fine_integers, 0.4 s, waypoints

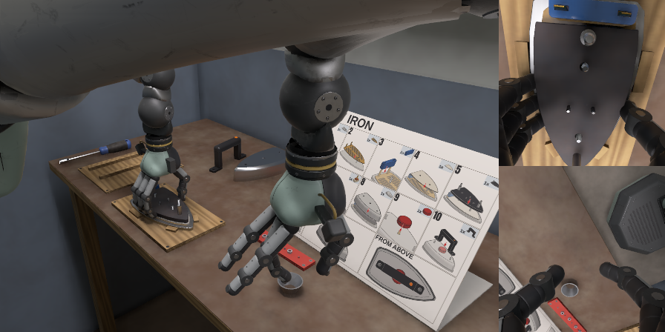R 381 -311 188, 0 0 -100, -90 43 0, 36, tips 0 -28 145, 23 102 130, 0 26 146, -23 102 129. L 450 204 36, 0 2 -100, 100 2 0, 79, tips 0 48 145, 23 -51 146, 0 -49 146, -23 -44 146. Base. Camera 39 -604 550, 58 69 -43, 76 -65 -1
38068,-31063,18823,-16828,26506,-14,3595,0,-2757,14479,2303,10195,12984,0,2607,14649,-2303,10204,12938,45033,20444,3602,-21903,-22300,-218,7886,0,4765,14483,2303,-5087,14645,0,-4891,14639,-2303,-4440,14648,0,0,0

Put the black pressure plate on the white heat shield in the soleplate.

38038,-31100,18827,-16830,26509,-18,3650,0,-2814,14523,2303,10246,12937,0,2619,14644,-2303,10278,12865,44983,20413,3535,-21898,-22306,-252,8113,0,4888,14483,2303,-5205,14653,0,-5006,14641,-2303,-4546,14632,-9,-8,-2
